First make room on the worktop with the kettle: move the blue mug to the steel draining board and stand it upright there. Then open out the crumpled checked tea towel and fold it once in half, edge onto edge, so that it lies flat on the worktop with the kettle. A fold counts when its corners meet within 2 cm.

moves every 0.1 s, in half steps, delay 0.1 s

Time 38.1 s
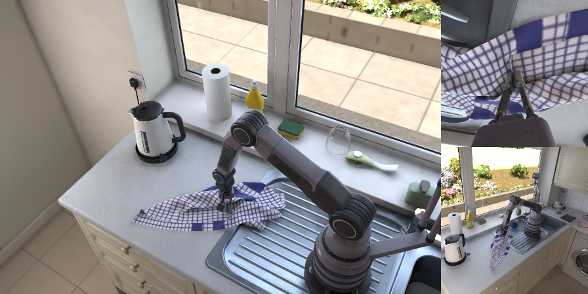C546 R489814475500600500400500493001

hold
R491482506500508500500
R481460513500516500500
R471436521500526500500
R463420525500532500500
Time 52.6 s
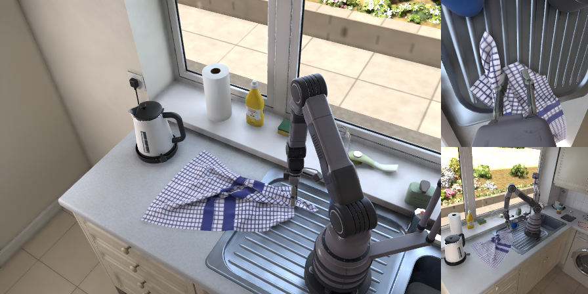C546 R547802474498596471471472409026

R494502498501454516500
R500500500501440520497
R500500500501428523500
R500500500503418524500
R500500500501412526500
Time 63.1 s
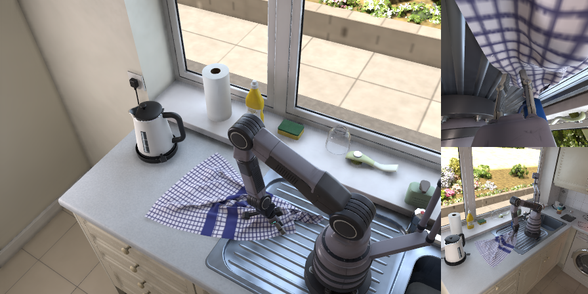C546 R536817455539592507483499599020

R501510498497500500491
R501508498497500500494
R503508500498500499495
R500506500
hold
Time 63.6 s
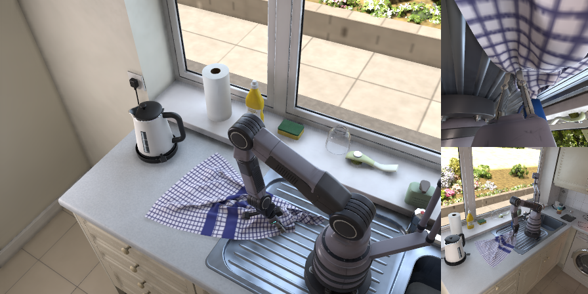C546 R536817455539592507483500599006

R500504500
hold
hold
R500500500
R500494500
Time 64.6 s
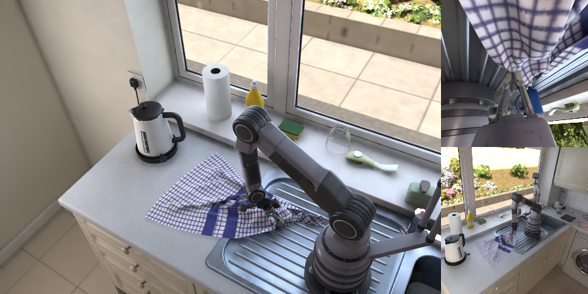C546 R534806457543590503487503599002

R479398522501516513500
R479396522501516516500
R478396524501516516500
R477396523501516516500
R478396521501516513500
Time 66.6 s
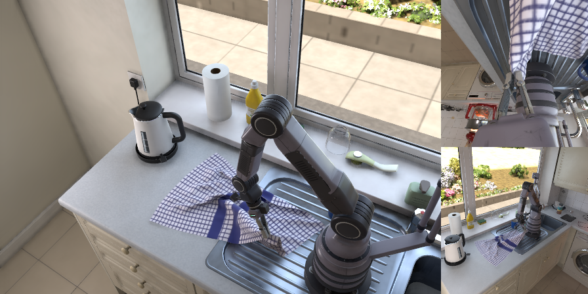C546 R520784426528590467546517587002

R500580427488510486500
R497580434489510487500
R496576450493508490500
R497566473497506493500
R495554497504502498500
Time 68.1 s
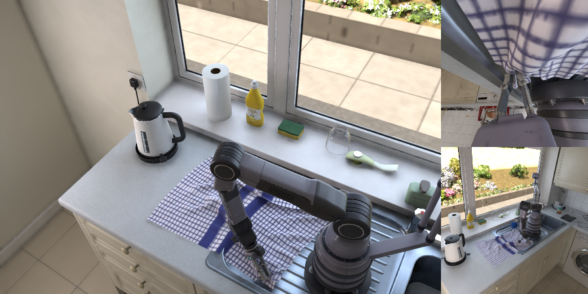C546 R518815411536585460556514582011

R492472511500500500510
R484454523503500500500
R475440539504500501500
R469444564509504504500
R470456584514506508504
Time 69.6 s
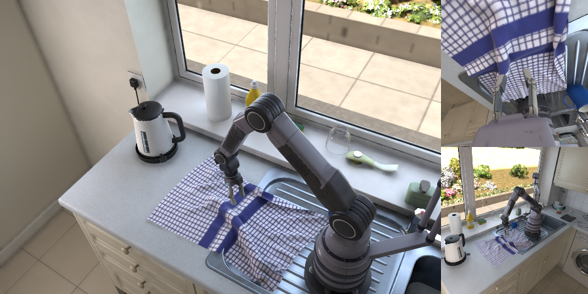C546 R498790473512599490567500574033

R470504604515510510500
R470508604515508510500
R470514601515508510500
R471518602514510512500
R471520602512510511500
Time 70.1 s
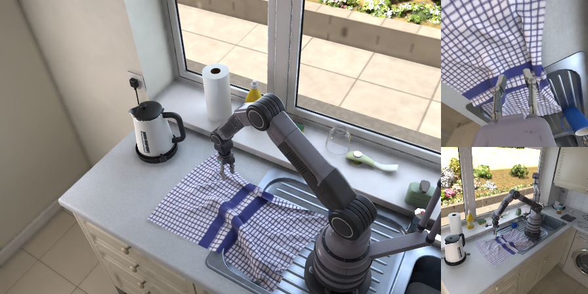C546 R489792501502600502573497568033

R470520601512510511500
R470520601512510511500
R470520601512508511500
R471520600511508513500
R473520594511508513500
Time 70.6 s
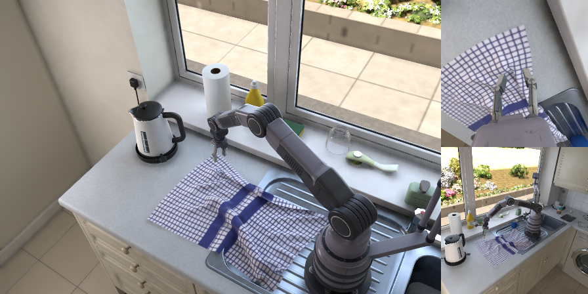C546 R481797529492599512579498561033

R480516574509508509500
R484512550505506506500
R491510526
R496510509502500501500
hold
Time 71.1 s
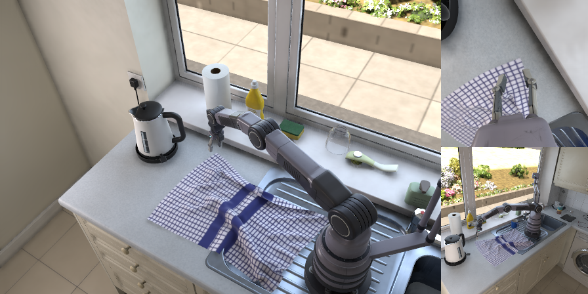C546 R477801543487598518582501557033

hold
hold
R502514497498492499500
R503530495498486499500
R505546496498488499500
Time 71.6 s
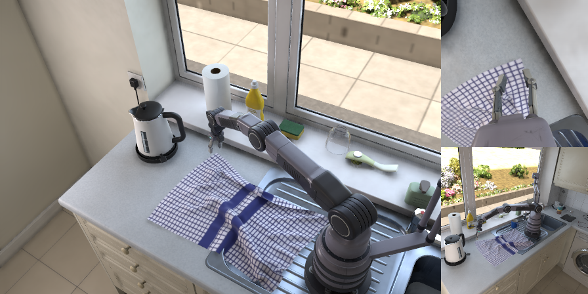C546 R477804543487598517580500560033

R502554497498492499500
R501552498
R500542500500498500492
R499522502
R500508500500500500484
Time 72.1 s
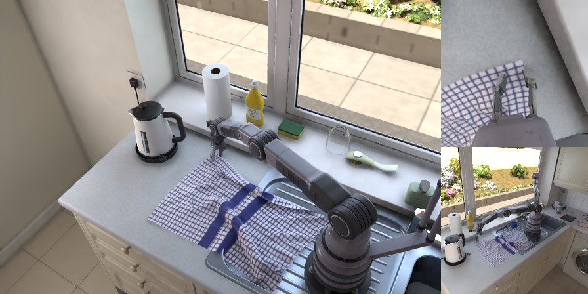C546 R477815543486598516577500564031

hold
R503508495500500497490
R502508497500500497491
R501510498500500500493
hold
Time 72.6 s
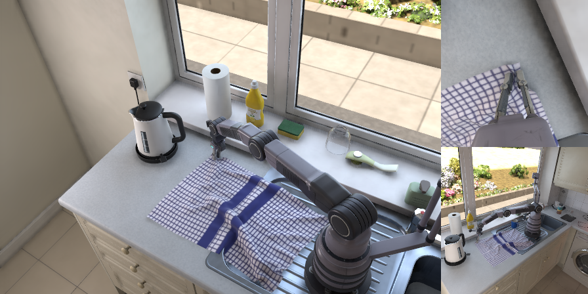C546 R477815543487598516577500564007

hold
R504508498
R503506500
R501506498
R502504497
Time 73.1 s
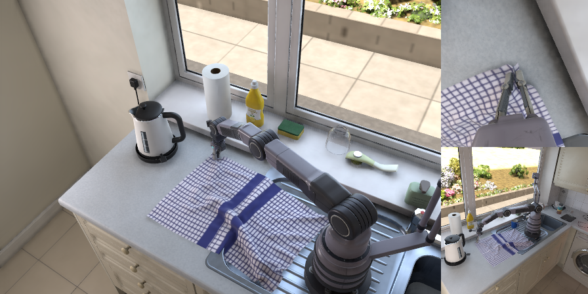C546 R477815543486598516577500564005

hold
R501504498498500499495
hold
hold
hold
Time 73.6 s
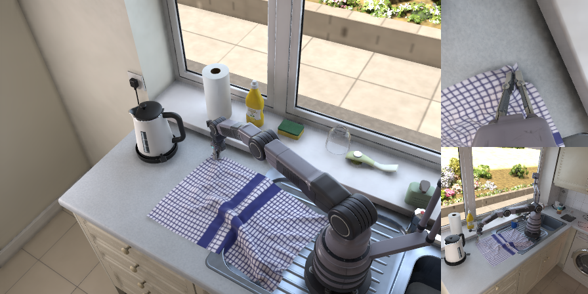C546 R477815542486598516577500564002

hold
R504500498
R501496498502500501500
R489490505505498506500
R476486510509492511500
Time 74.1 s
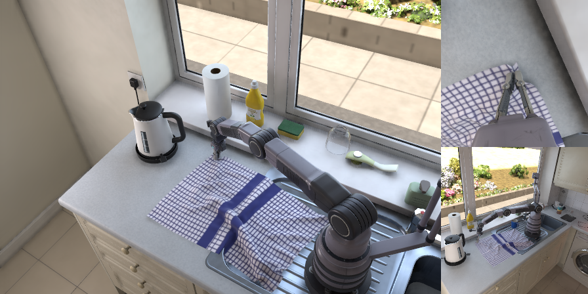C546 R477814542485598517576500564002

R465490515514486518500
R456494518519484521500
R453500518523484523500
R454506519524484522500
R464506516520488517500
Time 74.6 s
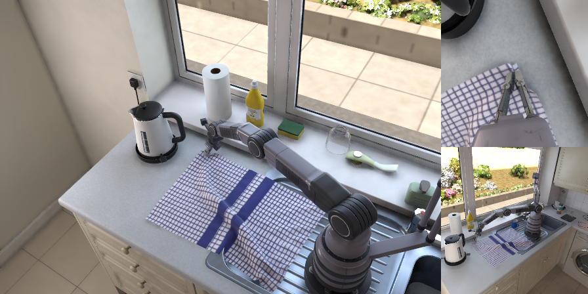C546 R467813547466589529567502574002

R475504511514492512500
R488502506
R496500502502498501500
hold
hold
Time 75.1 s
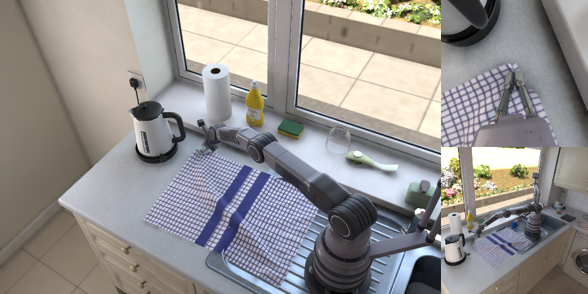C546 R462814549458584534563500578002

R502500501499502502515
R503500502498506503522
R506498509498508503500
R509494511496510502516
R519474504492512501500
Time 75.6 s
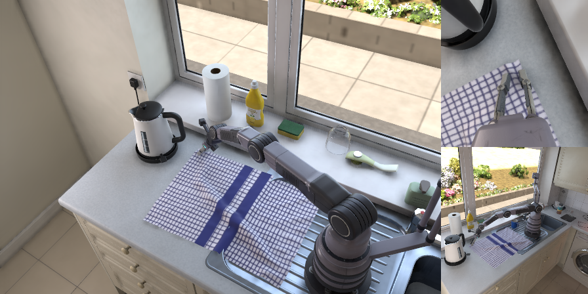C546 R463813550458584535567502575022

R529448494489514502500
R541430477484516498500
R551428460480518493500
R563446456477522491500
R573470456475526490505
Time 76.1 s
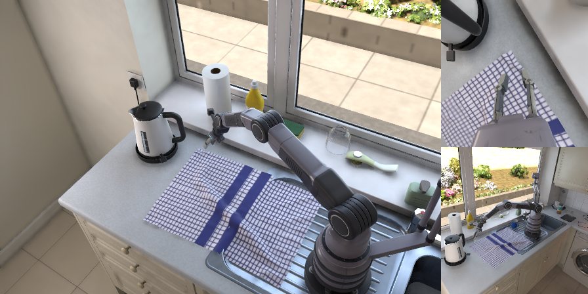C546 R473798545465589529577510563026

R576480456476528488500
R576480456478528487500
R577482457476528485497
R576482458478528487500
R578484455479530485500
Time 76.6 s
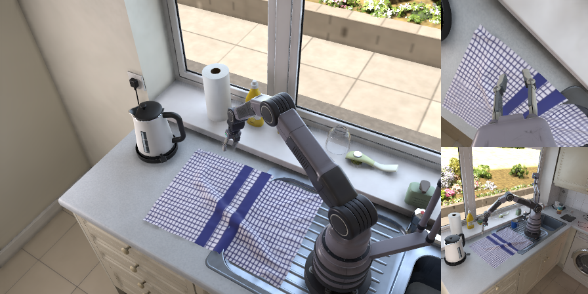C546 R494792533481597516592512538029

R582488453480530486500
R586492451481530489500
R590496449483532490500
R593502448483534493500
R594508447485534494500
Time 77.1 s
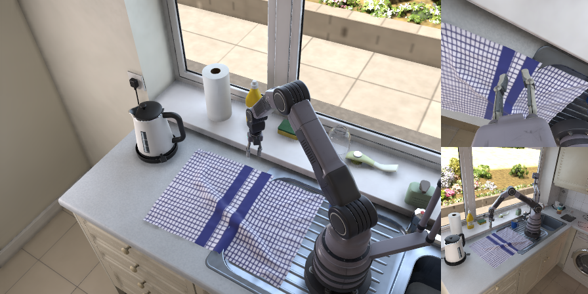C546 R517790520494600502599506508028

R597514446485532497500
R597518446487532498500
R593522448487532501500
R593524448489530502500
R593526448489530502500
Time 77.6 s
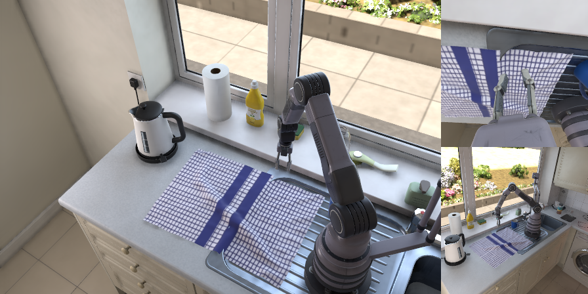C546 R544795505494599491597504477028

R593528448489530502500
R591528447487530501500
R585524453488528499500
R569518461490522500500
R549514473494514501500
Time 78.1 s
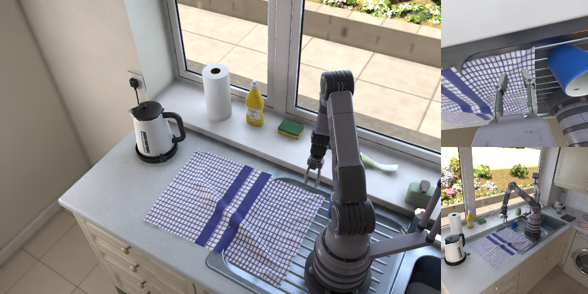C546 R568802492489598483587501451028

R525512486497508500500
R508510496498502499500
hold
hold
hold
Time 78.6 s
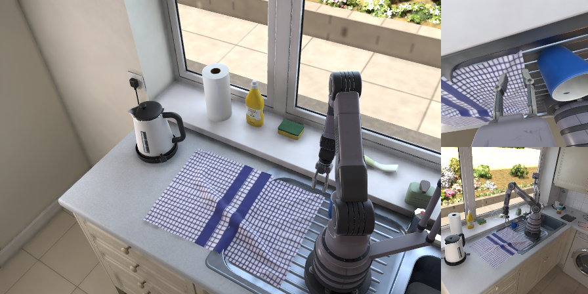C546 R573804489488597481585500447028

R506516499499498502500
R512536496
R511548495497498500500
R507552497
R503548500
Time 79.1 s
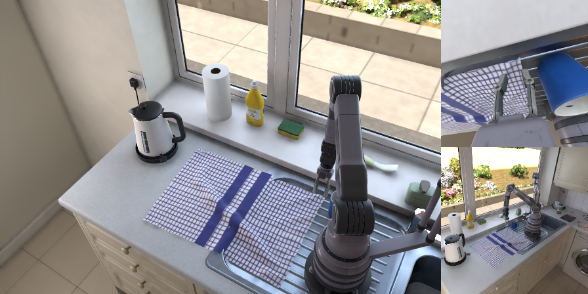C546 R575812489488597479585500448028

R500538500500500500491
R500520500
R502508501500500500490
R500510500500500500490
R500510497500500500490
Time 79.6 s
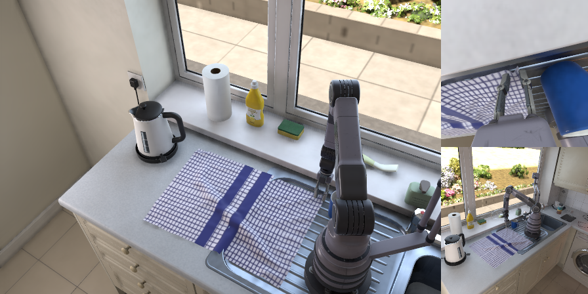C546 R575817489487597480586500448018

R500510497498500499492
R501510498498500499494
hold
R501508496
R500506497
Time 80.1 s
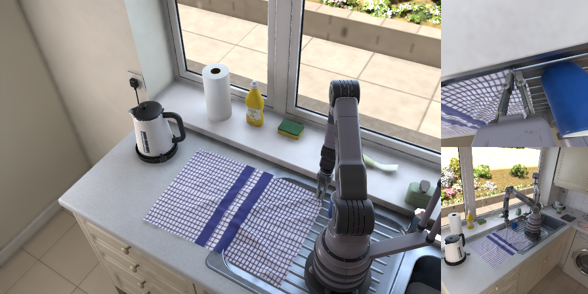C546 R575817489487597480586500448003

R501504498
hold
hold
hold
R487488505501500498500
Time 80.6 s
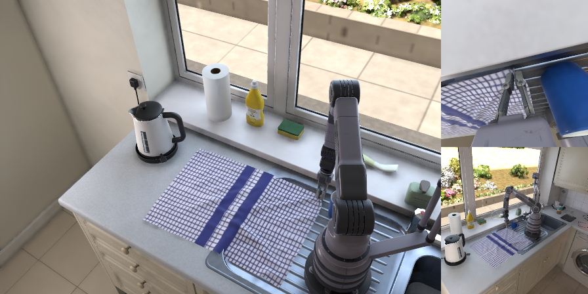C546 R575817489487597479586500448003

R471468514502500497500
R455448525504500498500
R445434532505500496500
R441426534508500496500
R440424536508498496500
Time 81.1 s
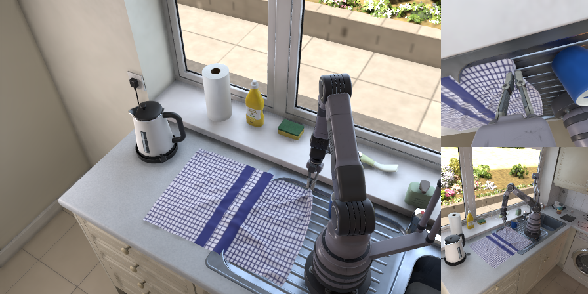C546 R565805495490598483586500448003

R440424536507500497500
R439424538505500496500
R440426536505500496500
R440426536508500496500
R440426536508498496500
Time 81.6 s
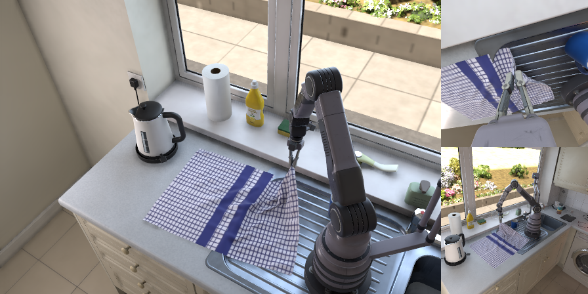C546 R548784505493599489586500449003

R439424538507498497500
R440426536505500496500
R440426536506500495500
R440426536508500496500
R437428536507500497500
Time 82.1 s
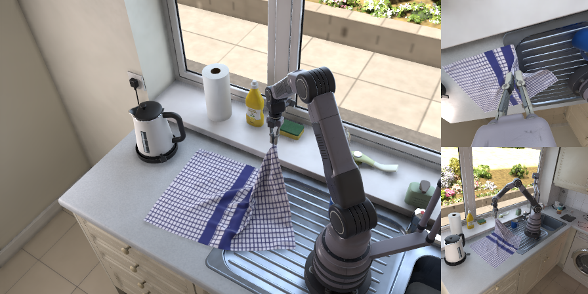C546 R531764514498600496586500450003

R431442539508500499500
R425464543512498501500
R423502543514498505500
R424538542516500509500
R425556540517500510500
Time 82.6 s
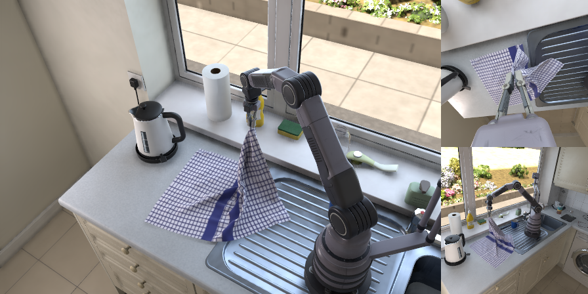C546 R512755525497600505587506450003

R422560540517498510500
R425560540517498510500
R429562538517498510500
R430568536516498512500
R433574536515500510500
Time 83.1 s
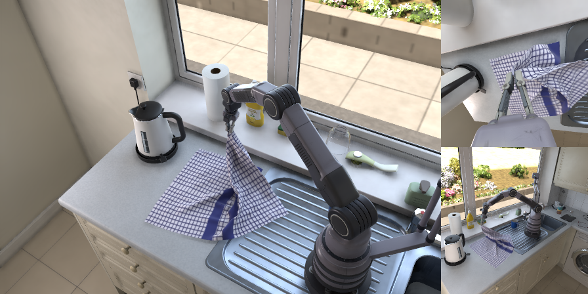C546 R491772536488597521586521454003

R438578532515500510500
R442580530515498510500
R445582529513498509500
R449582527514500508500
R454576526513500506500
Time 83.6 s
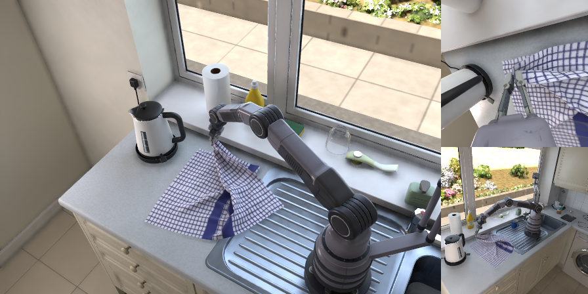C546 R475793544479592533584534458003

R459566523508500506500
R470552515505500503500
R480538511
R491520506
hold
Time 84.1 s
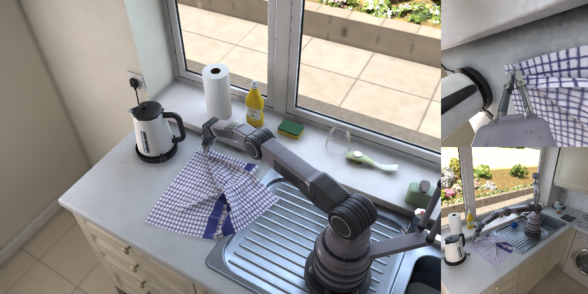C546 R466808549476590538583539459003

hold
hold
hold
R494508505502498504500
R491514509505498506500
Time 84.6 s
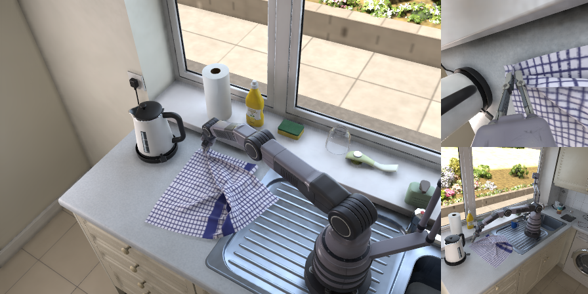C546 R466808549476589538583539460003

R490518510505500506500
R491514509505500506515
R495510504
hold
hold
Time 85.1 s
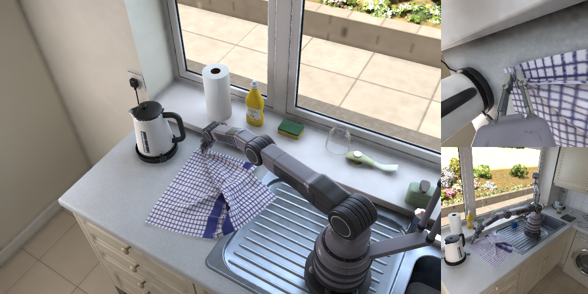C546 R464812551472587541581545462009

hold
hold
R497498500502500501500
R488496506507500505500
R477496511513500509500
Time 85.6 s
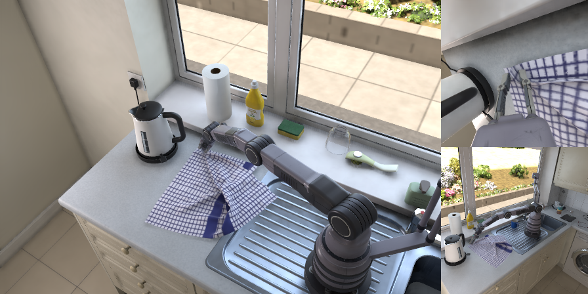C546 R463811551471586542580546462018

R470496515521500512500
R468490514522500513504
R482466497504500501500
R499442477484500488506
R510438448476502485500
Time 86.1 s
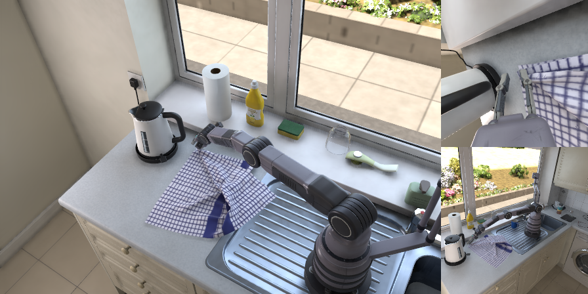C546 R457806552466580550578553467023

R517452421476500483500
R521466402477500484500
R519480393480502486500
R519484391482502487500
R519484391482500487500
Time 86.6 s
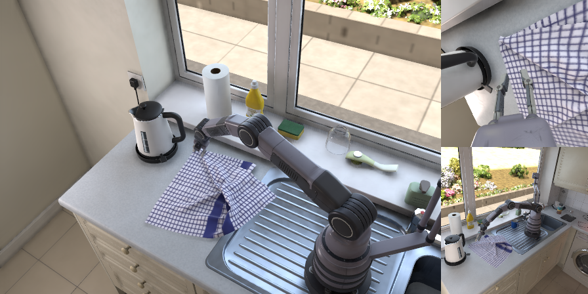C546 R462796529479592533584535457024

R519486391481500489500
R520490389483500490500
R520496389484500488500
R520502392484502488500
R520508392485502490500
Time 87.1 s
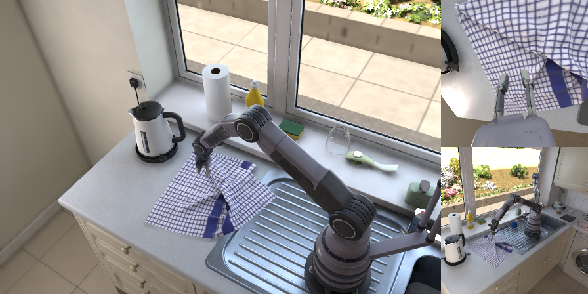C546 R468793499489598518586519453024

R520512392486502492500
R520514392486500492500
R522516393486500492500
R520516396487502494500
R519516403490502493500
